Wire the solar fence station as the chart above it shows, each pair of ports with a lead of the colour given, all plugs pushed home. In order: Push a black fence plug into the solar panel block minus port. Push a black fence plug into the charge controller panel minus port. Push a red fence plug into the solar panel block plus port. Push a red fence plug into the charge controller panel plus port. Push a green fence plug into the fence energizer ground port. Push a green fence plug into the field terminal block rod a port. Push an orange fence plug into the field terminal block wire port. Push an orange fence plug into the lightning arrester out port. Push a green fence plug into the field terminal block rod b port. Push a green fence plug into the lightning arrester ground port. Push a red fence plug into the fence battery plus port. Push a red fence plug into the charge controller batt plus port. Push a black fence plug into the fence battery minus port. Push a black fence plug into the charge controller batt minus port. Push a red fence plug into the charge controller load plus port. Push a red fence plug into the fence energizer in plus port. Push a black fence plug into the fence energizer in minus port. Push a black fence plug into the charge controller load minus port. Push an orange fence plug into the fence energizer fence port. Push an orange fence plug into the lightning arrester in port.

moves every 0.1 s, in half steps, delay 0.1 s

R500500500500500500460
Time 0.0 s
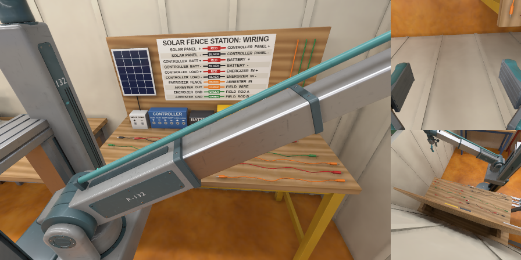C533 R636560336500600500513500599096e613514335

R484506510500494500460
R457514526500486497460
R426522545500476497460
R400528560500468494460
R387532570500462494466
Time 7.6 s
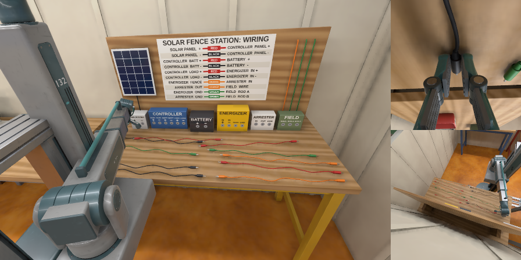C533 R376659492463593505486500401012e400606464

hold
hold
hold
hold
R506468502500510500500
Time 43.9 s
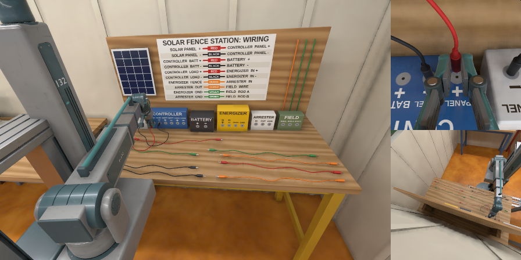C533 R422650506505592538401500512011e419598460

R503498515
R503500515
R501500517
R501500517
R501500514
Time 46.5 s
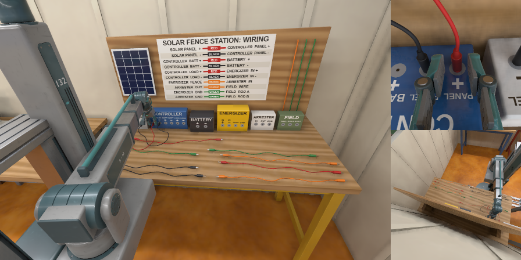C533 R423649511504593538401500512028e420597465

R501486493500496500500
R503462481500490500500
R518446463500480500500
R546444445500468500500
R575456435500458500500
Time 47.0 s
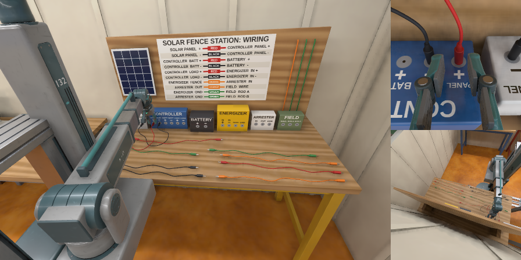C533 R424644508502593538400500505028e421594463

R598476430500454500500
R609490429500452500500
R617498429500452500500
R620500428500452500500
R619502430500452500500
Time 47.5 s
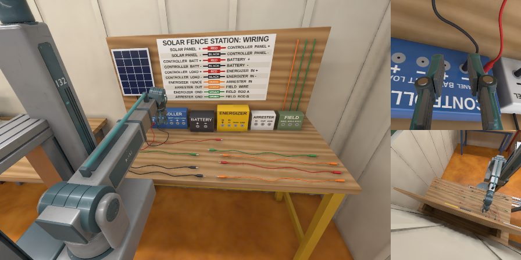C533 R444639494490593537404500473028e442589450

R618502432500452500500
R618506434500450500500
R619506433500450500500
R618504432498452499500
R616504430498452499500
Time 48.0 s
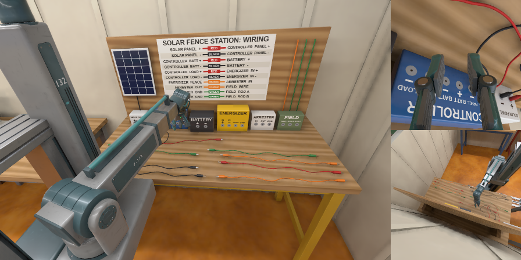C533 R469640480477592531418499442028e468590440

R616506430500452500500
R616508430500452500500
R616506430500452500500
R616502430500450497500
R619502430500450497500
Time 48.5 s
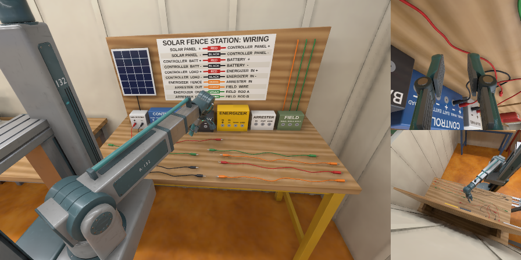C533 R490641468469592523439500421028e493591433

R619508433498452499500
R614518436500452500500
R597530446500456500500
R577542458500462500500
R552542473498474499500
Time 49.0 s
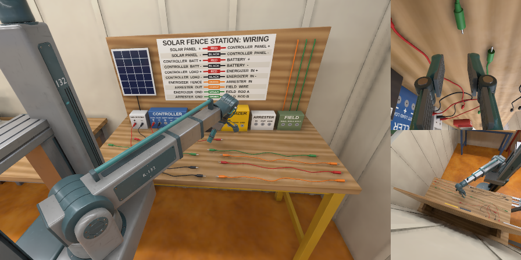C533 R513643454464592512469500405028e516593429

hold
R511514493498494499500
hold
hold
hold
R492520504500498500500
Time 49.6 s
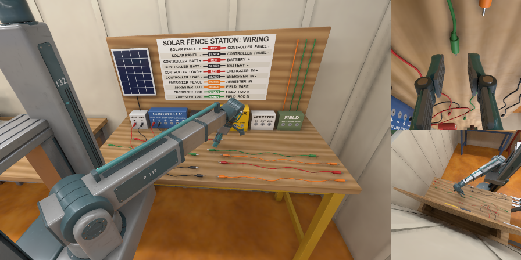C533 R519649451463593507480500402028e522597428

R483538504500496500500
R481548505
R483546504500496500500
R492538504
R497530503
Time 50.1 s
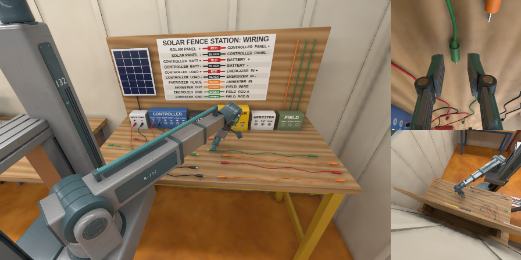C533 R517655451463592506482500402028e520603429

R500520500
hold
R500504500
R500500500500500500472
hold
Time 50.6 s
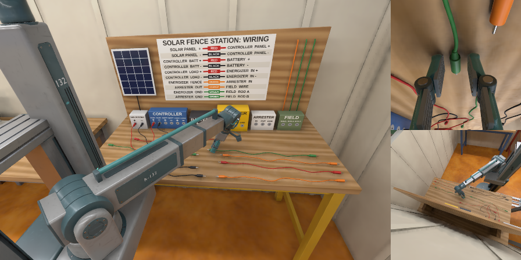C533 R516659452463593506483500401028e520606429

hold
hold
hold
hold
hold
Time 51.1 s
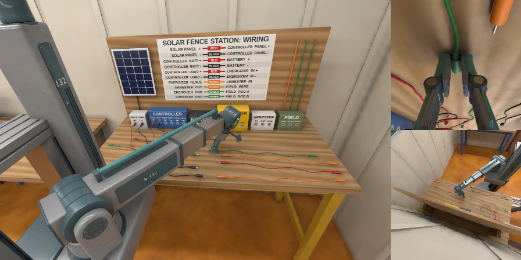C533 R516659452463593506483500401012e520606429

hold
hold
hold
R505470504500510500500
R512438507500520500500
R525416513500532500500
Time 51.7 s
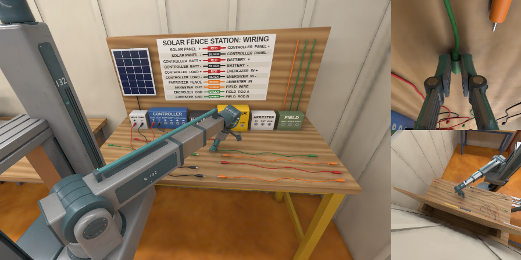C533 R516658452463592507482500402011e520605429

R537416518500542500500
R548438524500548500500
R555462528500550500500
R561482527500550500500
R562492529500550500500
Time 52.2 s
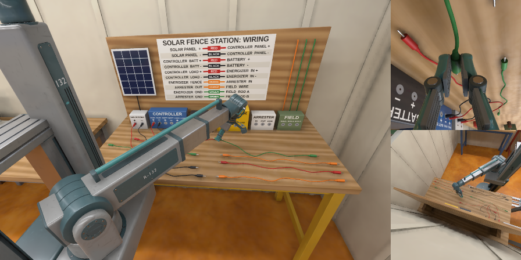C533 R524644456466593516455500411011e525593428

R563496527500552500500
R565496528501552498500
R565496528501552498500
R564496530501550498500
R562498529500550500500
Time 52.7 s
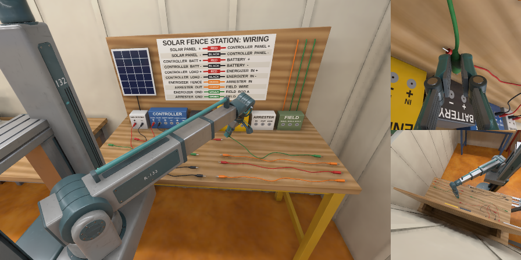C533 R538643462475593528424500435011e533592428

R562500526500552500500
R562500529500552500500
R562500529500552500500
R562500531500552500500
R564502533501552498500
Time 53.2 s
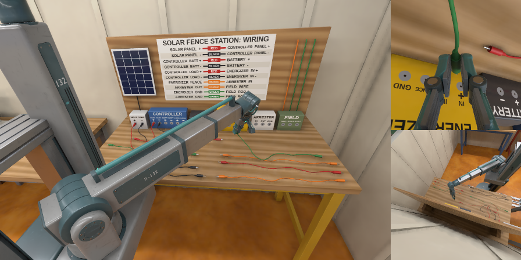C533 R551643467487593535406499466011e539592431

R560506540501550498500
R554514548501550498500
R539524559500546500500
R525532563500540500500
R515532557500530500500
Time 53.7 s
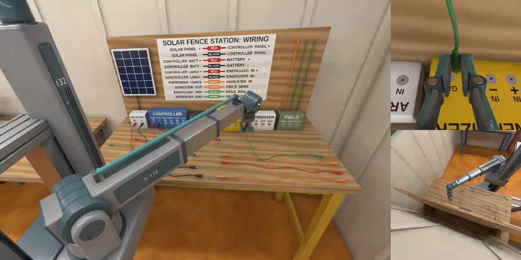C533 R562645477499593538400499500011e543593437

R508528546500522500500
R505518528
hold
hold
hold
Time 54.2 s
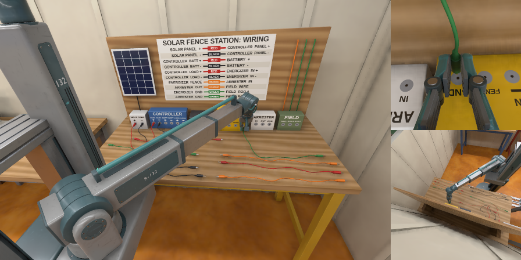C533 R563650484504593537401499512011e543598445

hold
R499500507
R500498513
R500498516
R501498517
R501500517
R501500517
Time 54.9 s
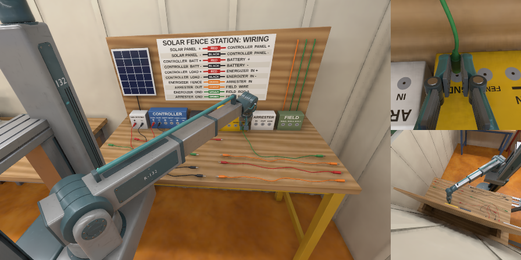C533 R563649486504593537401499512011e543598447

hold
R501500508
hold
hold
hold
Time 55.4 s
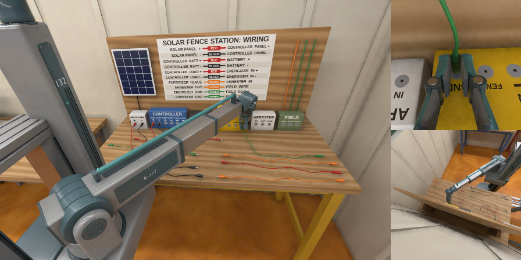C533 R563649488504593537401499512011e543597449

hold
R499500507
R498502514
R499502520
R501502524
R502502523
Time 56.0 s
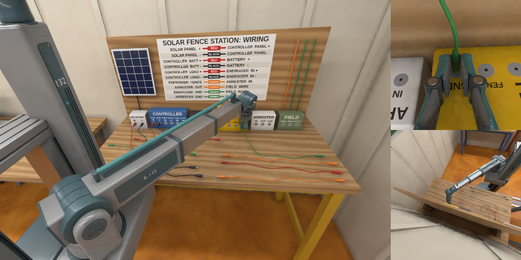C533 R563649489504593537401500513011e543598450

R501502517503500500500
R500500503
R500500494
hold
hold
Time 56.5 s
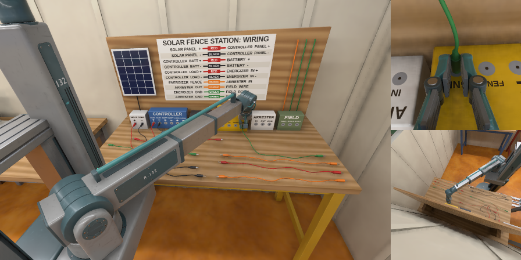C533 R563650490505593537401500513011e543598451

R498498496500500500516
hold
hold
hold
hold
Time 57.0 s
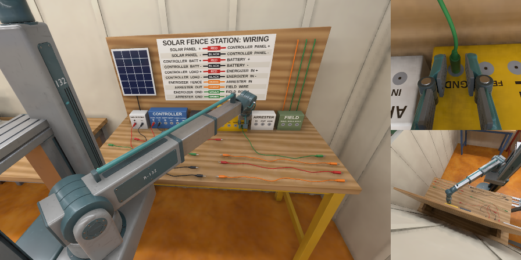C533 R563649489505593538401500513027e543597450

hold
R501496496
R502476486500508500500
R505452473500516500500
R522442456500528500500
R543450442500538500500
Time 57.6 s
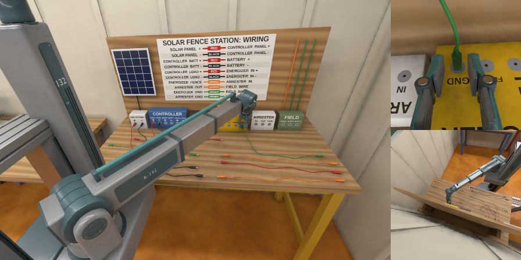C533 R564646487506593537401500516027e542595449

R568470437500546500500
R585488436500550500500
R594500438500550500500
R597502438500550500500
R595502436500550500500
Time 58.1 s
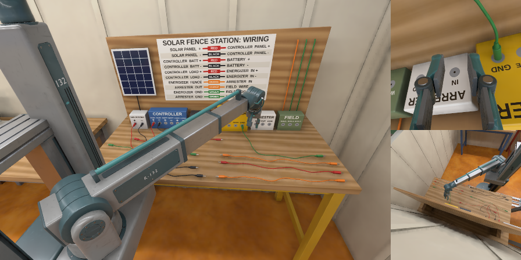C533 R576640475517593534411500545027e548589440

R595502433500550500500
R597504435498550499500
R597504435498550499500
R598504436498550499500
R599502435500550500500
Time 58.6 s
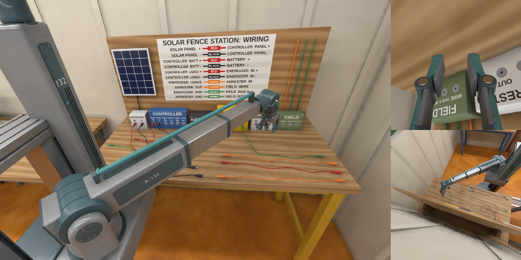C533 R596641462527593526432500573027e561590433

R601502433500550500500
R602504431500548500500
R600502430498548499500
R599500432498550499500
R599498435498550499500
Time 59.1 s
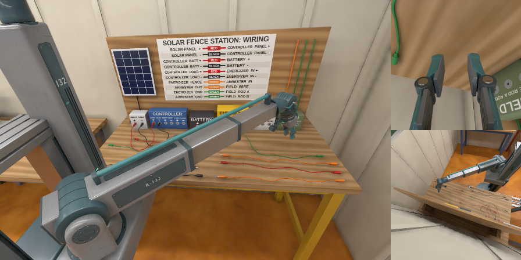C533 R616641448534593515460500592027e576590427

R598500436501550498500
R595508439501550498500
R591518441500548500500
R575534451498542499500
R555542463498536499500
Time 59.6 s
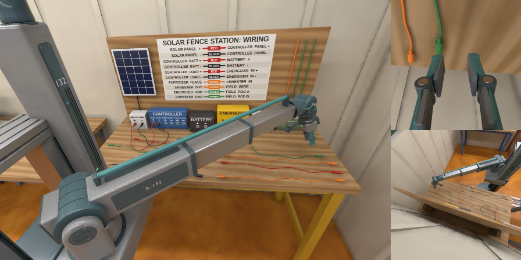C533 R634642437537593504491499600027e593591422

R532536477
R515522489500512500500
hold
hold
hold
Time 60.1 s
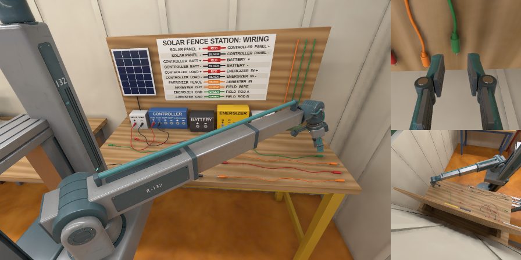C533 R643648431538593496511500599027e600596421

R510520501500498500500
R518540500500496500500
R521552500
R520550498500496500500
R513542497
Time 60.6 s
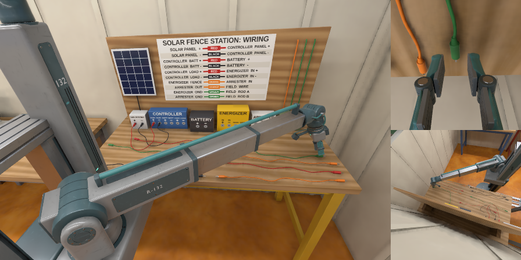C533 R645653431538593497509500600027e602601421

R507532498
R504520498
hold
R500504500
R500502500500500500472
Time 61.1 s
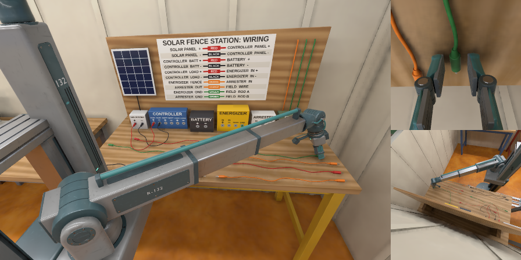C533 R647659430538593497508500600027e604606421

hold
hold
hold
hold
hold
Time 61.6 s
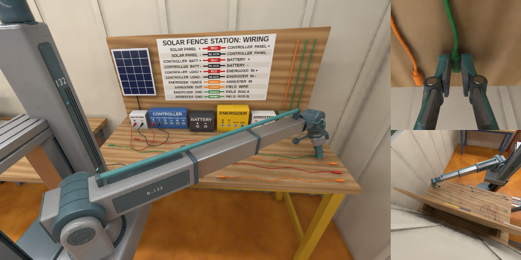C533 R647659430538593497508500600012e603606421

hold
hold
R499468507500492500500
R497438513500480500500
R491414524500468500500
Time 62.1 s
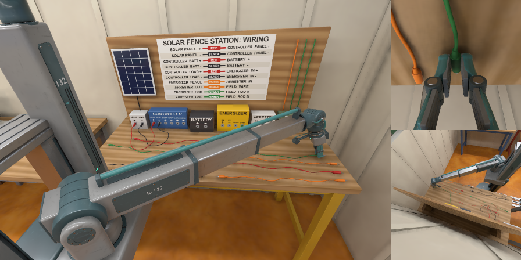C533 R647657431538593498506500600011e603606421

R486414532500458500500
R482436543500452500500
R483462548500450500500
R480482551500448500500
R482494553500448500500
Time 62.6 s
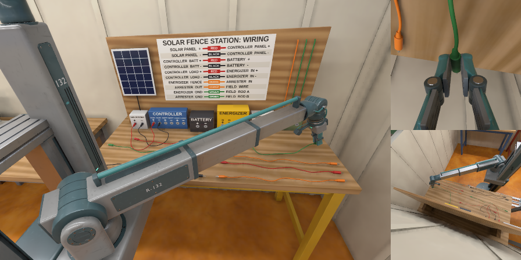C533 R644644438536593509476500597011e601593421

R481496554500448500500
R481498554501448498500
R481498554501448498500
R481498554500448500500
R481498554500448500500
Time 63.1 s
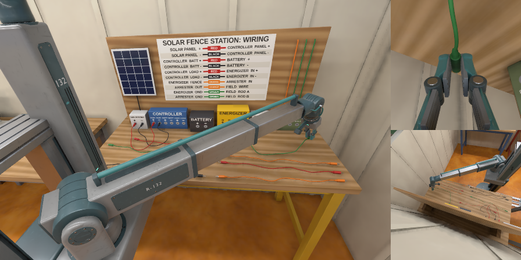C533 R640643449531592522443500582011e600592425

R481498554502450501500
R479498553502450501500
R479498553502448501500
R481498554500448500500
R481500557500448500500
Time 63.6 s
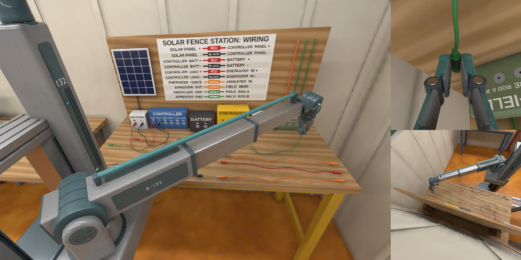C533 R636643460521593531417500556011e602592430

R484506562500448500500
R486514569500450500500
R495524574500454500500
R498530574500460500500
R504532564502470501500
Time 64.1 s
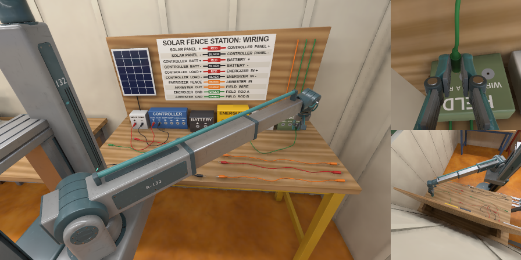C533 R634644472511593536404500528011e606593439

R503528549502478501500
R503518531
R501508514500494500500
hold
hold
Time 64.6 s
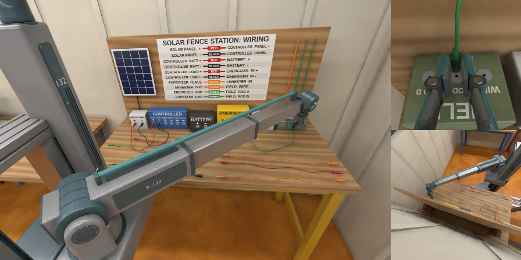C533 R634649482504592538401500513011e610597447

hold
R502502504
R502502510
R504502514
R503500515
R503500515
R503500515
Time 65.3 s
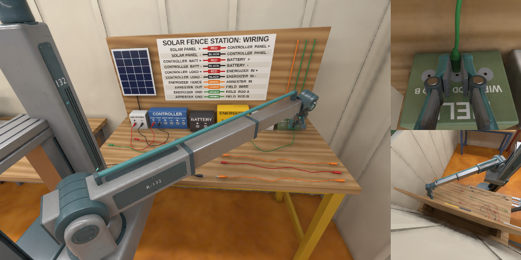C533 R635650483504593538401500512011e611598449

R503500513
hold
hold
hold
R502500510
R503502515
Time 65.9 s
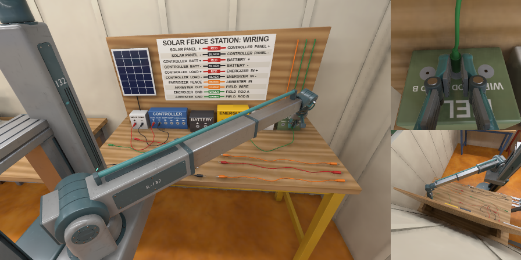C533 R635650485504593537401499512011e611598450

R504502524
R504502524
R504502524
R505502519
R503502505
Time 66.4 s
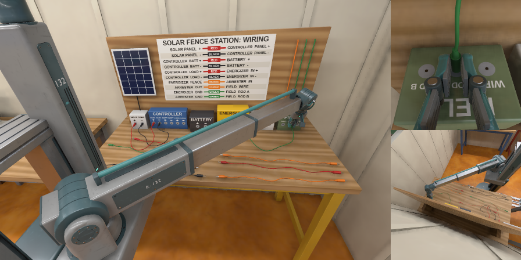C533 R635650487504593537401499512011e612598453

R502500494
R501500493
hold
hold
R500500494500500500516
